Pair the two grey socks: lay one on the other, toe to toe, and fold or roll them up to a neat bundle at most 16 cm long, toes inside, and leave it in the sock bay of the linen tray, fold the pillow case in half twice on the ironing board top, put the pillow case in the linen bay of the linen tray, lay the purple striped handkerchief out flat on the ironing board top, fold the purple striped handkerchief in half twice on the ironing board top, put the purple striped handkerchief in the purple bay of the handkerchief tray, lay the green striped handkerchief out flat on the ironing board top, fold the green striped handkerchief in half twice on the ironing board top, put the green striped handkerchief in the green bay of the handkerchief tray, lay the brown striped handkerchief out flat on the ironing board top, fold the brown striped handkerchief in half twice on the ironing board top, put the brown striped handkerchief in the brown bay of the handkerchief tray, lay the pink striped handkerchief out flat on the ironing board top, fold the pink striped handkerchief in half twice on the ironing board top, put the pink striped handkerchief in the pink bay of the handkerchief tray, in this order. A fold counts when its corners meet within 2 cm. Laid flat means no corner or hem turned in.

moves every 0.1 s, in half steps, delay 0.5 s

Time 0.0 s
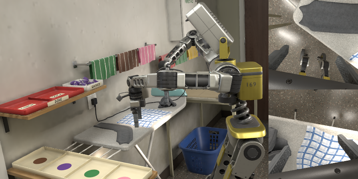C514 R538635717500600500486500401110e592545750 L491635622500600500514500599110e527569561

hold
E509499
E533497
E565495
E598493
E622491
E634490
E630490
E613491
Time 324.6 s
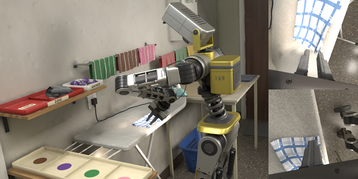C514 R540651720500600500584500446000e603593755 L506649661444574536563567460018e479579609

hold
R498496501500492500500 L500500500498500497503
R496492501500484500514 L498500501497500492500
R494492499500476500506 L495500504494500489494
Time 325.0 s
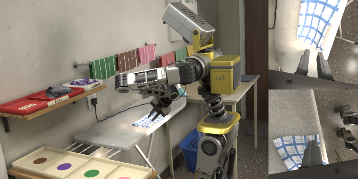C514 R540650720500600500584500446000e603593755 L508644659444574536563567460018e479578609

R492492499500470500507 L494502505490500487493
R488492502500468500500 L492502506490500487500
R487492503500468500508 L494502505492500486500
R486492501500468500500 L494502505492500486500
R484492500500468500503 L494502505492500486497
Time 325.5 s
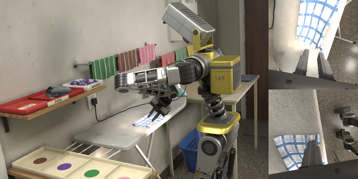C514 R539648720500600500589500454000e602592755 L508644660447577534565564459021e478576607

R484494500500468500500 L495502504493500488500
R486496498500468500503 L495504504493500488500
R486496498500470500500 L495504504492500486500
R486498498500470500500 L495506504492498486500e498488494
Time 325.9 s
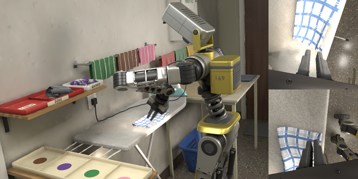C514 R537647721500600500597500477006e599591755 L507645661455584529571553454014e477573604

R483498498498468501500 L495506504492500486500
R480498498498468501504 L498506504492500486497
R479500499500468500500 L497504505492500486505
R480502501500468500500 L494504505492500486500
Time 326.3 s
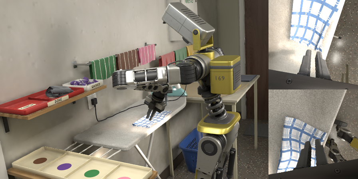C514 R533645721500600500600500501011e596590755 L505645662463590523576543451011e477572601

R480500501499470498500e481490495 L492506506492500486500
R479500499495470497505 L494506505492500486500
R475504497493470495500 L497508505492500486500
R472504497492470493500 L495510507490500485494
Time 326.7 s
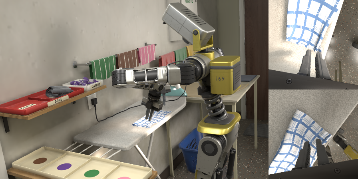C514 R529645720500600500597500526015e592590754 L505646663473595517580532449006e477570600

R472502497494470492500 L495512507490500485500
R471502495495470494506 L495512504490500485500
R469504494493470495500 L496514501490500485500
R471506492492470493504 L497516500492500486500
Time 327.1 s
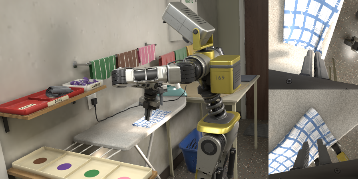C514 R525645720503600497588499548020e587589752 L503648664483598510583520448006e477570600

R473510491492470493500 L503522498
R474512490491472495500 L506524495499500498500
R478510492492478496500 L508520494
R486508496495486497500 L508514497
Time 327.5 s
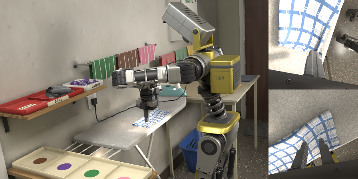C514 R518646719509599494574498567026e579589749 L502650665495600503584505447000e477572601

R493504498 L504508499
R497500500500498500500
R500500500
hold
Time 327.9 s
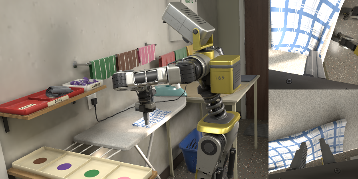C514 R512648717516598490558499582030e571590744 L503655664500600500584500446000e477575602

hold
L500506500
L499512498
L499514498
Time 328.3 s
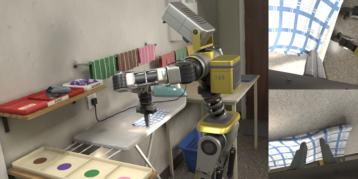C514 R511649717517598489553500585030e570590743 L504656664500600500584500446000e477575602

L499516498
L499518498
hold
hold
hold
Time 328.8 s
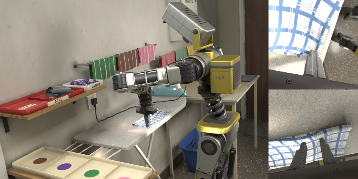C514 R511649717517598489553500584030e570590743 L503657664500600500584500446000e477576602

hold
L499516498
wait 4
L500518500
hold
hold
L500502500
R500500503 L500486500500498500514
R500500503 L500468500502496499507
L502456499503490500494
